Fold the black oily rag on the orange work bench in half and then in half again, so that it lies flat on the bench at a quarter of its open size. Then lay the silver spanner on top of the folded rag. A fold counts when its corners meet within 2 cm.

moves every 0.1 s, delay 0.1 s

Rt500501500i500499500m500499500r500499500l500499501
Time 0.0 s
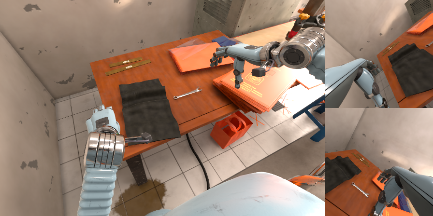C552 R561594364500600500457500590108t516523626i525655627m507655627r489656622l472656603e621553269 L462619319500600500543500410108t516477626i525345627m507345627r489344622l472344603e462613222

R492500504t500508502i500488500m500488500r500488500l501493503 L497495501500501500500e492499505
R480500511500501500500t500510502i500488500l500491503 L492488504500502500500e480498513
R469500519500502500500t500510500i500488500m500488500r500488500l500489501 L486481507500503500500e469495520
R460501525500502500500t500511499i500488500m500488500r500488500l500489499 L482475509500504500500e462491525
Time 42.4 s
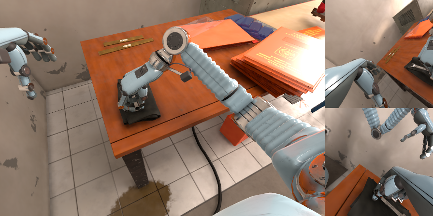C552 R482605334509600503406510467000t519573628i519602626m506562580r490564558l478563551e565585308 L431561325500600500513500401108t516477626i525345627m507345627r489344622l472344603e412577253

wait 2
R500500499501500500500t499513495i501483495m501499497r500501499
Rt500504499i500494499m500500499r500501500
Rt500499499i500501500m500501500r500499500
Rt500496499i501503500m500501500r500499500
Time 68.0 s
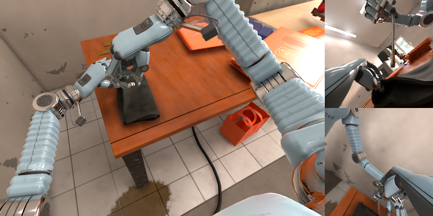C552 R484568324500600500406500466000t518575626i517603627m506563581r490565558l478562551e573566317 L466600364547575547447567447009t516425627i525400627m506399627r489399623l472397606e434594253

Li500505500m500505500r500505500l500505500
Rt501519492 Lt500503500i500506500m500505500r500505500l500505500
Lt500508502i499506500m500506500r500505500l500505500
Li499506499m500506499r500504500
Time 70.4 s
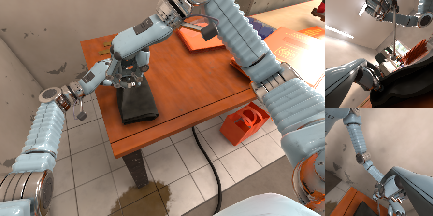C552 R484568324500600500406500466000t519574627i517602627m506563581r490565558l478562551e573566317 L467604369551574543444567452000t516423626i524409627m506407627r489410622l472407606e436586263

hold
R500501500
R499507500 L500500501
R499515500 L500501502
R499519499 L501500502500501500500
R500518499 L501500502
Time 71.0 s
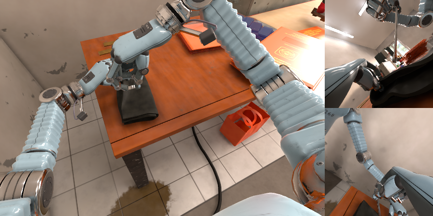C552 R484571324500600500406500466000t519574627i517602627m506563581r490565558l478562551e573568316 L467604369551574543444567452000t516423626i524409627m506407627r489410622l472407606e436585264

R500515500
R499513500
R499512500 L500500500
R499510500
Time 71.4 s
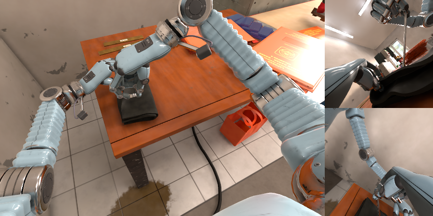C552 R484579324500600500406500466000t519574627i517602627m506563581r490565558l478562551e574572313 L467604370552574543443567452000t516423626i524409627m506407627r489410622l472407606e436584265

R500509499t499519491i505474491m501499495
R500508499 L500499500
R500505500
hold
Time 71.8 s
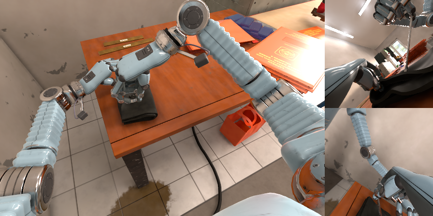C552 R483583324500600500406500466000t519574627i517602627m506562580r490565558l478562551e575574312 L467604370552574543443567452000t516423626i524409627m506407627r489410622l472407606e436584265

hold
hold
Lt502484493i498509497m500504498r500498500l500499500
Lt501493498i500497500m500495500r500490501l500491501
L500499500t501504501i500485501m501486501r500481500l500483501
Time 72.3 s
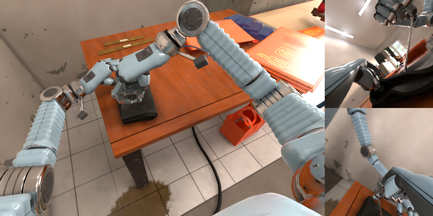C552 R483584324500600500406500466000t519574626i517602627m506562580r490565558l478562551e575574312 L467604370552574543443567452000t516423626i525408627m506406627r489408623l472406606e436584265

Lt501510500i501481501m500485501r500485500l500485501
Lt501512499i500482500m500486500r500489499l501489499
Lt500509500i500492500m500493500r500494499l501493499
Lt499504500i500498500m500498500
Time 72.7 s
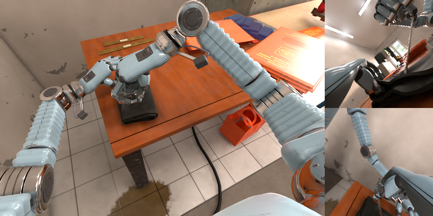C552 R483584324500600500406500466000t519574626i517602627m506562580r490565558l478562551e575574312 L467604370552574543443567452026t517431626i525388627m506389627r489390623l472388607e436584265

Lt499502501i500501500
Lt500500501i500501500
L500499499t500499498
hold
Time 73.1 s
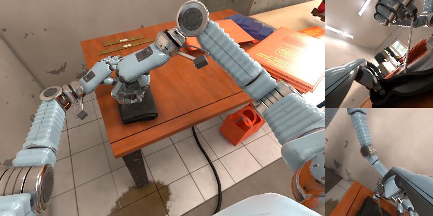C552 R483584324500600500406500466000t519574626i517602627m506562580r490565558l478562551e575574312 L467604370552574543443567452031t516435628i525388628m506388627r489387622l473385606e436584265

L500499500
L500499500
hold
hold
L491499493
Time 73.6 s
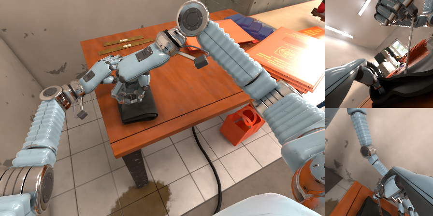C552 R483584324500600500406500466000t519574626i517602627m506562580r490565558l478562551e575574312 L467604370552574543443567452029t516434627i525388628m506388627r489387622l473385606e436584265

L482497486
L476495482499499501500
L475493480498498501500
L473487476496495503500
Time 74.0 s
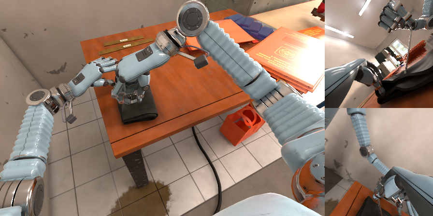C552 R483584324500600500406500466000t519574626i517602627m506562580r490565558l478562551e575574312 L459602364550575543443566450029t516434627i525388628m506388627r489387622l473385606e432587260

L472481472494493505500
L473477469493492506500
L473475469492491507500e466498461
L474474469492491507500e465491464
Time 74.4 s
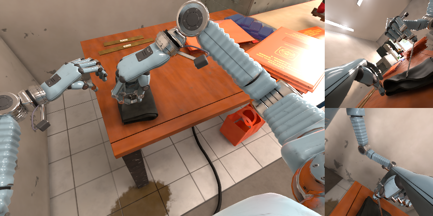C552 R483584324500600500406500466000t519574626i517602627m506562580r490565558l478562551e575574312 L446594351538583540444555438029t516434627i525388628m506388627r489387622l473385606e421592244

L474474469492491506500
L474475471492491506500
L475477473492491506500
L480482478493493505500
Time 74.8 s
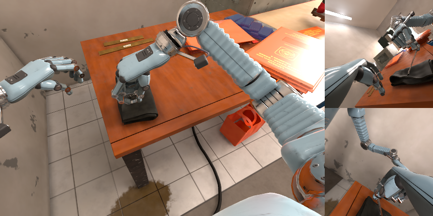C552 R483584324500600500406500466000t519574626i517602627m506562580r490565558l478562551e575575312 L433584338523591534450541424029t516434627i525388628m506388627r489387622l473385606e406587229

L486487484495496503500
L493493492498498501500
hold
L500499500500500500500
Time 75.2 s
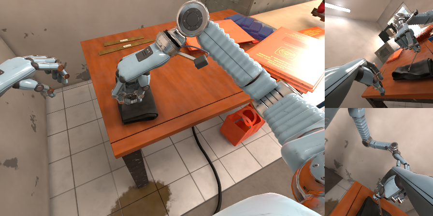C552 R483584324500600500406500466000t519574626i517602627m506562580r490565558l478562551e575574312 L428579332517594529453534418029t516434627i525388628m506388627r489387622l473385606e400581223

hold
R500500500
R499505502
R498510505
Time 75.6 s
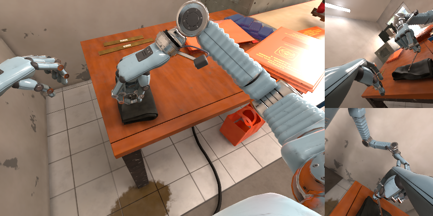C552 R483584324500600500406500466000t519574626i517602627m506562580r490565558l478562551e575575312 L428579332517594529453534418029t516434627i525388628m506388627r489387622l473385606e400581223

R498512506
R499512506
R499513506
R498514506t498519492m501500494
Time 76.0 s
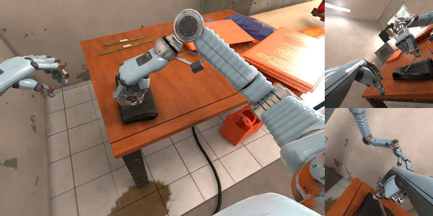C552 R483590327500600500406500466000t519574626i517602627m506562580r490565558l478562551e574576311 L428579332517594529453534418029t516434627i525388628m506388627r489387622l473385606e400581223

R498514506
R499515505
R499516505
R499517505
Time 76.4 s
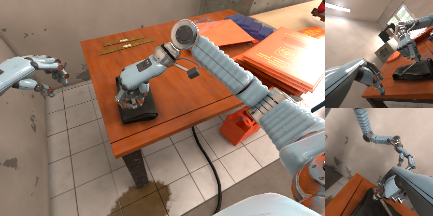C552 R482597330500600500406500466000t518574627i517602627m506562580r490565558l478562551e573579310 L428579332517594529453534418029t516434627i525388628m506388627r489387622l473385606e400581223

R499516505
R499515504
R499513503
R500512503
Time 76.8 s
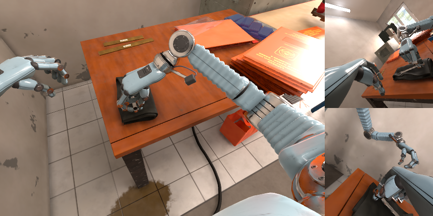C552 R481604332500600500406500466000t518574627i517602627m506562580r490565558l478562551e572581308 L428579332517594529453534418029t516434627i525388628m506388627r489387622l473385606e400581223

R500511502t500521491
R500509502
R500505501
hold
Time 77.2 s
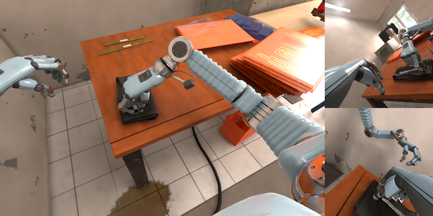C552 R481608333500600500406500466000t518574627i517602627m506562580r490565558l478562551e572583307 L428579332517594529453534418029t516434627i525388628m506388627r489387622l473385606e400581223

hold
R499499503
R498499506500499500500
R497498506
